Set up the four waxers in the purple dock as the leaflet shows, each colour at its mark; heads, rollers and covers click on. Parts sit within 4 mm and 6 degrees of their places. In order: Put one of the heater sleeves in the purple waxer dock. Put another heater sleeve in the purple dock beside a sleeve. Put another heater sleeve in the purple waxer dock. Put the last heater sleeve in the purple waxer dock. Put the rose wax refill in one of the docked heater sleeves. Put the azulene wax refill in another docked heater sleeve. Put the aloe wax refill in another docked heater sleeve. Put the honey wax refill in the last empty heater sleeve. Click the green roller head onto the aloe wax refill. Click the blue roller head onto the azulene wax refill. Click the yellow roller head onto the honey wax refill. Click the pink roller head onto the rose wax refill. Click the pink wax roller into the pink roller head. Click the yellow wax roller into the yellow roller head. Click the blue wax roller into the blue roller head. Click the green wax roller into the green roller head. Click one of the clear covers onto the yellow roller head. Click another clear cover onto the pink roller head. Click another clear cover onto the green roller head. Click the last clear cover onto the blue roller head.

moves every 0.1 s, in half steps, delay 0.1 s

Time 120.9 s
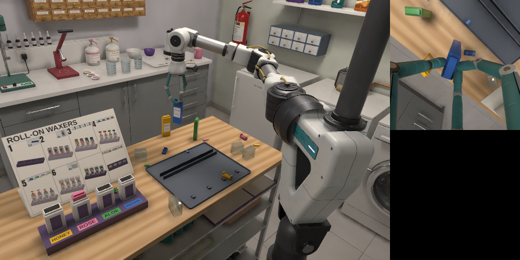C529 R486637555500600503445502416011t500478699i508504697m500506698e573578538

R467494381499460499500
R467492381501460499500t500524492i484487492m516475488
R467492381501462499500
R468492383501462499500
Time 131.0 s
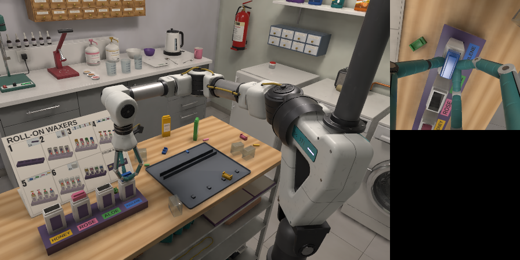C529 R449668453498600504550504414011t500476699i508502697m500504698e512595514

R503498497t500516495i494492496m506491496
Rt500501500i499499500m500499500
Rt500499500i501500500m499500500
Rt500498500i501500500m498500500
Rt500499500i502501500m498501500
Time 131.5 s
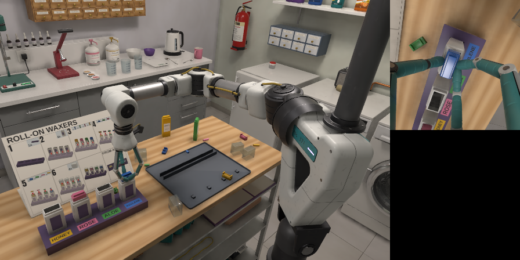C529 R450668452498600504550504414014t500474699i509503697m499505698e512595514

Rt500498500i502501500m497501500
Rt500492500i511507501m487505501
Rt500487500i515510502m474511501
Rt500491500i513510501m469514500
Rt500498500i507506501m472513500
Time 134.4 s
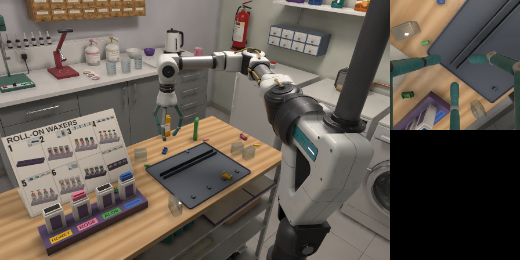C529 R480655514500600500582500442052t500468699i528516699m472516699e565578537

R554498611500478500500
R557500610503476500500
R557500608503476500500
R557498608501478501500
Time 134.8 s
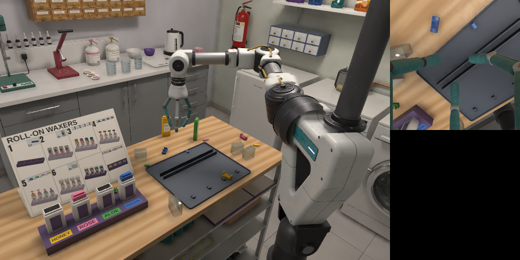C529 R490655534500600500589500455052t500468699i528516699m472516699e578575537

R557498608500478500500e545494495
R558498609500478500500e537500495
R557500608500478500500e528502496
R555500609501478501500e521500497
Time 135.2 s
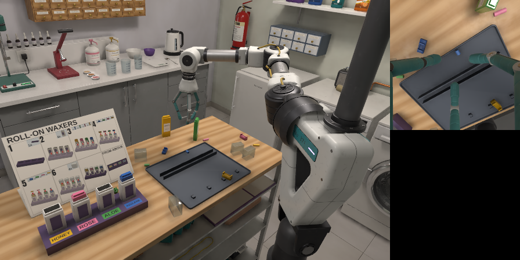C529 R500655554500600499595500468052t500468699i528516699m472516699e587573536

R554502605503480500500e511502499
R549508595503482500500
R541514580503488500500
R530516562
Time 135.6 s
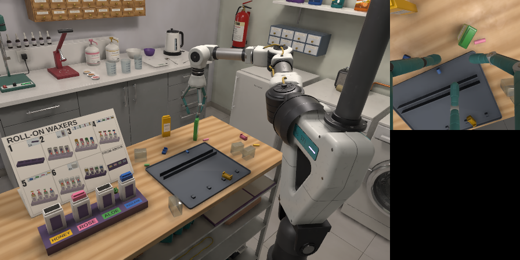C529 R509657573500600500598500479052t500468699i528516699m472516699e591573536

R524516546500496500500
R514512529500498500500
R508508518
R503504508
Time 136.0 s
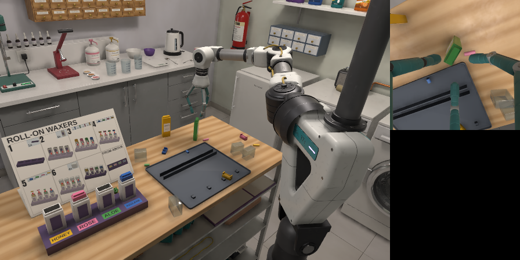C529 R513660581500600499598500482052t500468699i528516699m472516699e591573536

R503500503
hold
hold
hold
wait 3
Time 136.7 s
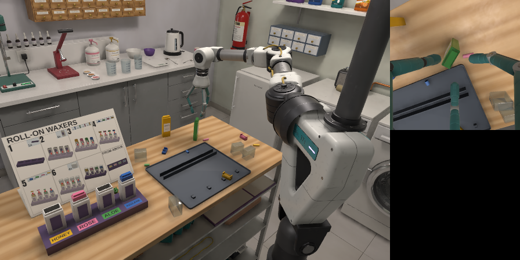C529 R513661583500600500598500482052t500468699i528516699m472516699e591574536

R498498496
hold
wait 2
R500504497m501500500
R498514496t500505499i494497499m506497499
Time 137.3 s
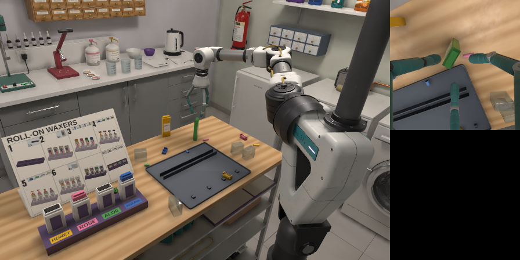C529 R513661583500600500598500482052t500468699i528516699m472516699e591574536

R497526497500498500500t500501500i499500500m501500500
R496536499
R497538497
R498536496t500499500
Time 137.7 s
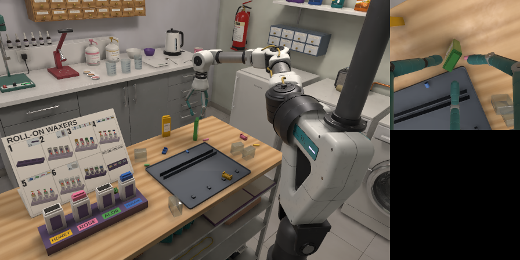C529 R512665583500600500598500483048t500470699i526515699m474515699e589574536

R501528496e487516502
R501522496
R500514497
R500510497
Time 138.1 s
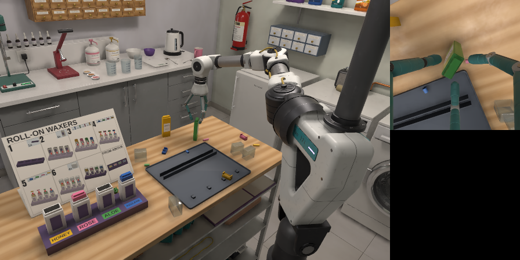C529 R512671582500600500598500483049t500469699i527516699m473516699e588576536

hold
R501500499
hold
hold
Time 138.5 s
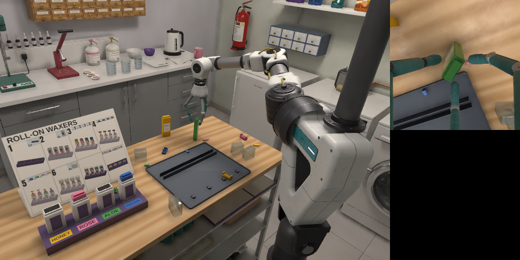C529 R512673583500600500598500483049t500469699i527516699m473516699e588576537

hold
Rt500504500i496498500m504498500
hold
Rt500504500i496498500m504498500
Rt500504500i496498500m504498500
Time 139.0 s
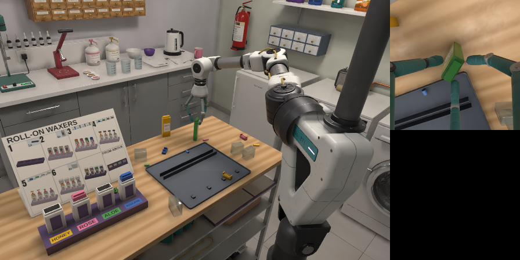C529 R512673583500600500598500483042t500473699i523514699m476514699e588576537

Rt500504500i497498500m504498500
Rt500504500i497498500m504498500
Rt500504500i497498500m504498500
Rt500504500i497498500m504497500
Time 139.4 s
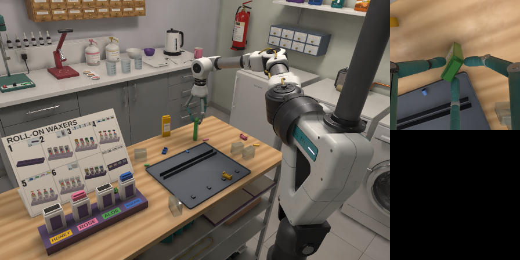C529 R512673583500600500598500483032t500477699i519512699m481512699e588576537

Rt500504500i497498500m504497500
Rt500499500i497498500m504497500
Rt500499500i501500500m504497500
Ri501500500m505497500
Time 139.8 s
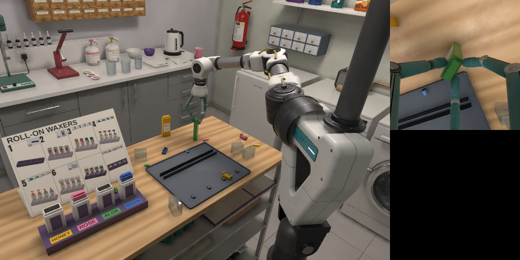C529 R512673583500600500598500483027t500478700i517510699m484510700e588576537

Rm505497500
Rt500505499i493496499m505496498
Rt500511497i487492496m510493495
Rt500515495i482490493m515490492
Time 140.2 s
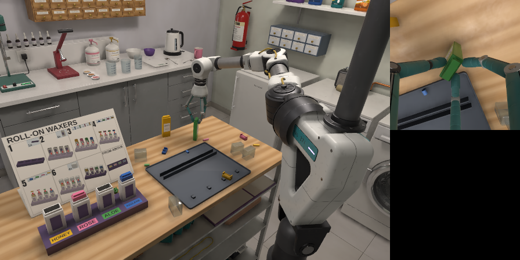C529 R512673583500600500598500483022t500479699i515509699m488508700e588576537

Rt500515495i489492495m513489493
Rt500516495i493491497m510488495
Rt500514496i496491498m507487497
Ri496490498m506486497
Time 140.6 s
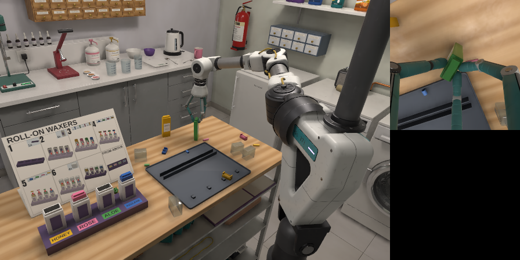C529 R512673583500600500598500483015t500480699i508508697m494508697e588576537

hold
hold
R501474496t500520493i493488495m508484494
R500450494t500524492i489485494m512481492
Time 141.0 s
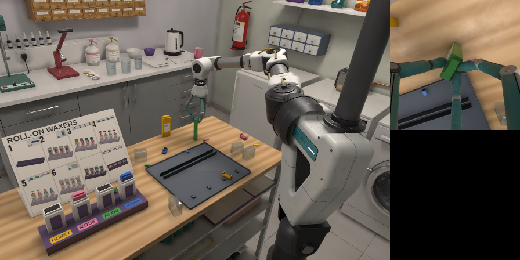C529 R512673583500600500598500483014t500479699i508507697m494507698e588576537

R498416490i489484493m512480491
R492396482t500522493i490484494e504490498
R483386465t500522492i491484494m511479491e499490499
R473390449e492492500
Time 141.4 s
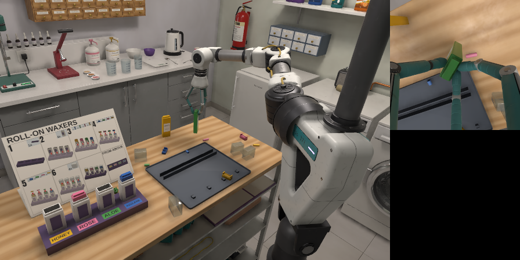C529 R511658581499600500598501483013t500479699i507506697m494506698e590574536

R465402434t500523492i492485494m509479492
R458414424501504499500
R452440413500510500500i494485495m508480493
R444462404500514500500
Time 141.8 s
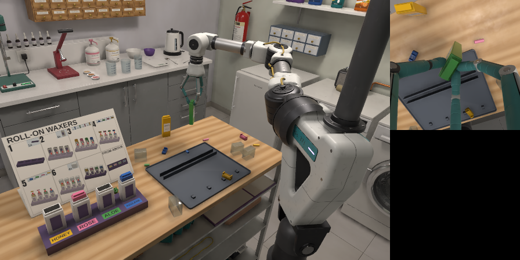C529 R504641570499600501598501481013t500478699i507505697m494505697e590572536

R439480397500518500500
R436486391500518500500i495485495e451516507
R435488390499520501500
R435490390499520501500i496484496
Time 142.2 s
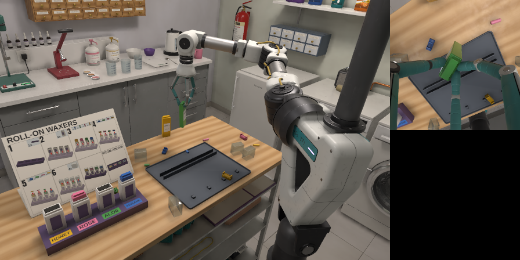C529 R493638551500600501596501471013t500478699i507505697m494505697e584572537

R438492390499520501500
R438492390499520501500
R438490390499520501500t500525492i495484495m507481494
R439490391499520501500
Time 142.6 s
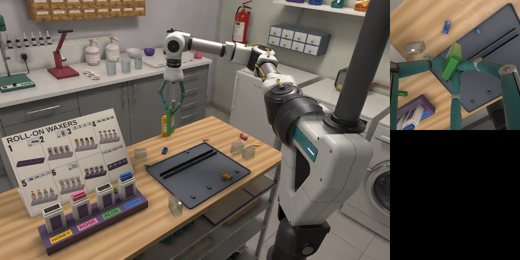C529 R481637532499600501591502459013t500478699i508504697m494505697e573575537

R438490390500520503500
R438490390501520501500
R438488390501520501500
R436488391501520501500e402524477
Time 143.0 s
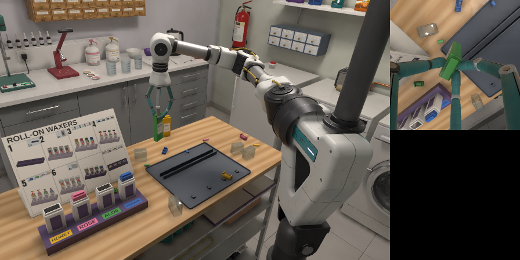C529 R469636513498600502585502447013t500478699i508504697m494505698e557580536

R436488391499520501500e402520471
R438488390500520503500e405516465
R440490390500520503500
R439488388500520503500
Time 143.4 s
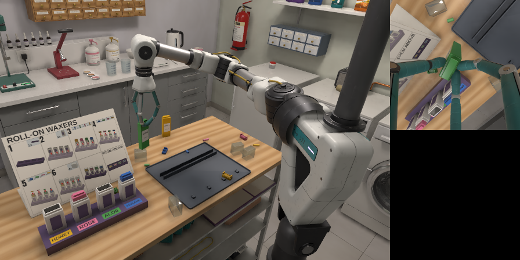C529 R457634493498600502578503437013t500478699i508504697m494505698e538584531

R440488390501520501500
R438488390501520501500
R438490390501520501500
R439492388500520503500e417492433
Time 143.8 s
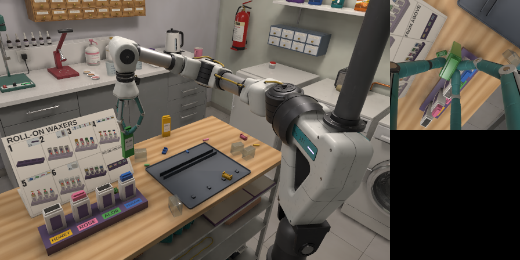C529 R445633474497600503569504428013t500478699i508504697m495505698e520587521

R445496391500518503500e424482435
R453500391500514503500e434478435
R469510397e446484443
R482518403499504501500t500526491m506481494e458492451
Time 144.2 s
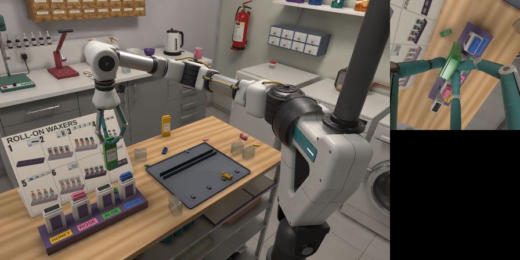C529 R435633454497600504561505421013t500478699i508504697m495505698e504585508

R495526422
R498526442
R501520463
R502514477
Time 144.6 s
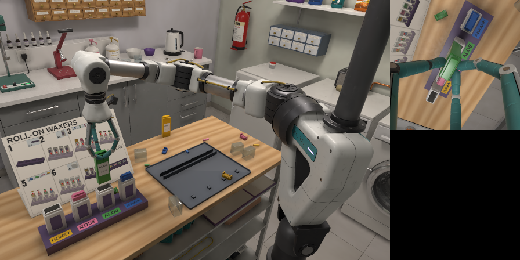C529 R433638441497600503560504420013t500478699i508504697m494505698e497585500

R504506487
R504502493
R504500496
R503498497
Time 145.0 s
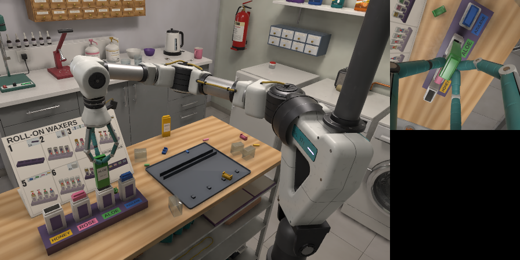C529 R433640439497600503560504420013t500478699i508504697m494505698e496586498

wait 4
R504496498
hold
hold
R506498500
R507500498t500526490i496485495
R507500498501500501500
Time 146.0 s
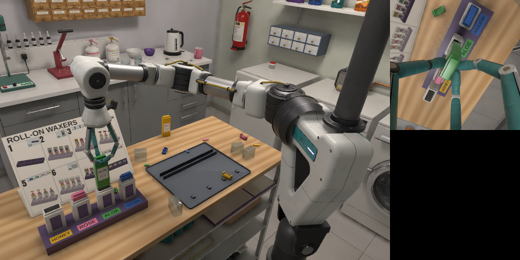C529 R433640439497600503560504420013t500478699i508504697m494505698e497586498

R507500498
hold
R504500498
hold
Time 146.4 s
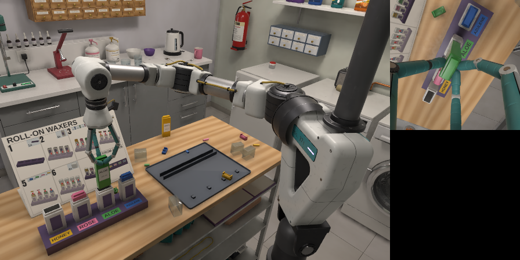C529 R434640439496600504560505420013t500478698i508504697m495505698e497586499

R504498498
hold
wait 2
R501498499
R501498499500498500500
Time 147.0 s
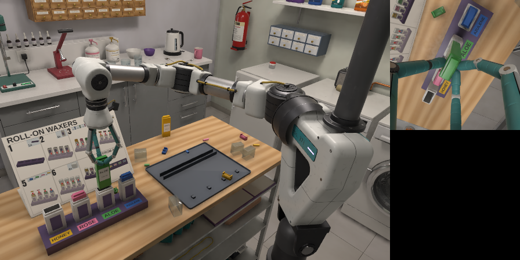C529 R434641439496600504560505420013t500478698i508504697m495505698e497586499

R501498499499498499500
R501498499
R500498500497500500500
hold
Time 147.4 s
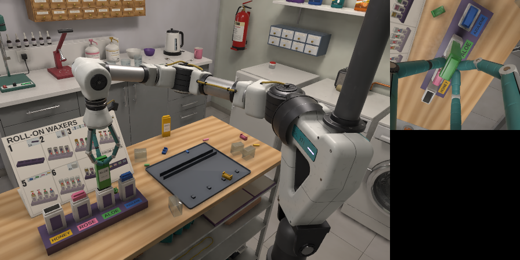C529 R434641439497600503561504421013t500478698i508504697m495505698e497586499

hold
hold
R503496497
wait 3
R503496497
R503498497
R503500497
R503502497
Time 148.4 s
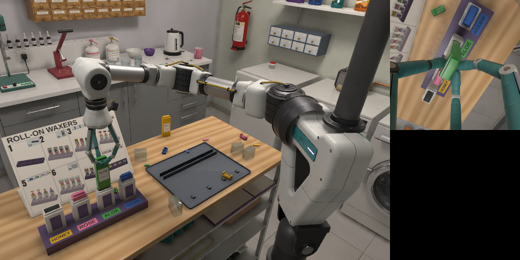C529 R434641439497600502561504421013t500478698i508504697m495505698e497587499

R503504497
R503504497
R503504497
R503506497
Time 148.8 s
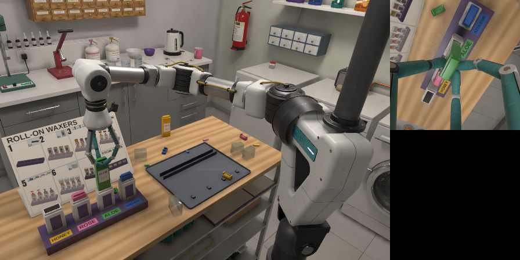C529 R434642439497600502561503421013t500478698i508504697m495505698e497587499

R503508497
R503510497
R503510497
R504510498
